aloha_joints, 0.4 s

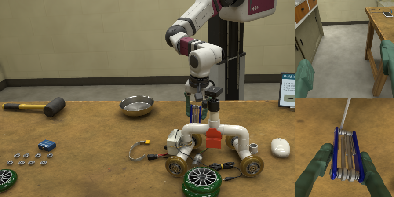R joints -1 66 89 65 -96 56, 297 -564 91, -14 -1 -99, -83 -54 12, 36. L joints 1 62 51 -33 76 -92, 436 475 228, 71 -68 -22, -64 -74 21, 100. Torso joints 796. Camera 1127 -1280 669, -77 48 -42, 56 82 -9
[0.024, 1.075, 0.883, -0.569, 1.328, -1.605, 1.00, -0.024, 1.153, 1.557, 1.143, -1.681, 0.977, 0.36, 0.796]

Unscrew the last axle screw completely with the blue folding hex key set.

[0.023, 1.075, 0.882, -0.567, 1.330, -1.607, 1.00, 0.026, 1.098, 1.556, 1.050, -1.775, 0.980, 0.00, 0.796]
